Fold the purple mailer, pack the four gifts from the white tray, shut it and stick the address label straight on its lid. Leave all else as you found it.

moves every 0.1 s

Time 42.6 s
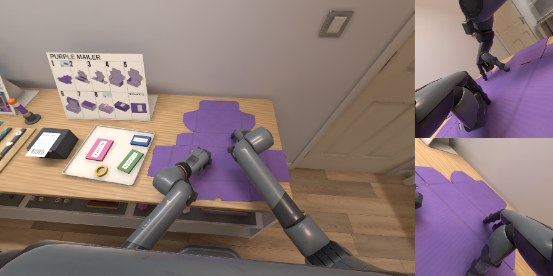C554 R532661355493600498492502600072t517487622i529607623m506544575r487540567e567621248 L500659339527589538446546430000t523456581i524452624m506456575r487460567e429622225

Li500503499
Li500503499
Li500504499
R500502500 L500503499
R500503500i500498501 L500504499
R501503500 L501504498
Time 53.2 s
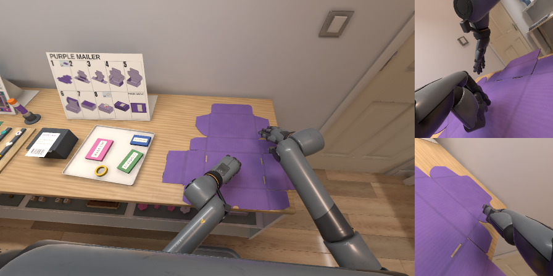C554 R564652347493600498500502600021t559600577i532631609m506642611r479640602e583618236 L526654328528589536443546432000t523457581i523453624m506456575r487460567e443622222

Rt486465511i492426518m500405484r508412500
Rt472457503i494440505m500424458r507411462
Rt472463498m500465458r503450446
Rt481478494
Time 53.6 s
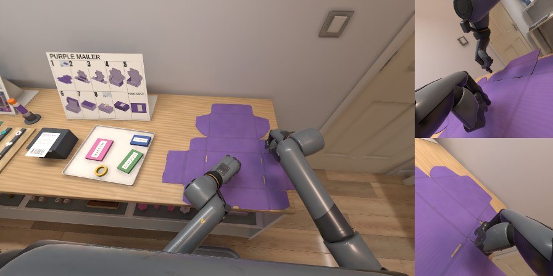C554 R564652347493600498500502600000t539561587i524557627m506547590r487544589e583618236 L526654328528589536443546432000t523457581i523453624m506456575r487460567e443622222

Rt490491495i500498499m500498493r500499488
Rt490497495i500498500m500499495
R497501505503499501500t497498498i500498500 L498500501
R491502514507498501500 L495500502500499500500
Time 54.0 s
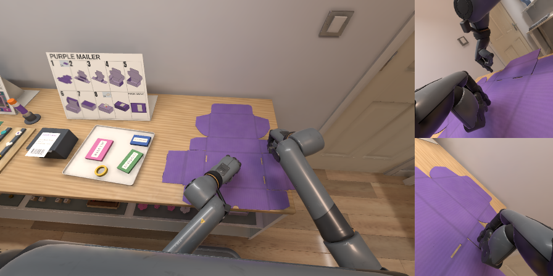C554 R564652348493600500499500600000t525545582i524550625m506543575r487540567e583618236 L526654328528589536443546432000t523457581i523453624m506456575r487460567e442622222

R485503520510497501500t499500498i500498499 L492500504
R483504522511497502500i500498499 L491500504500499500500
R483504522511496502500t499500499i500498499 L491500504
R484503522511496501500i500499500 L492501503500499500500
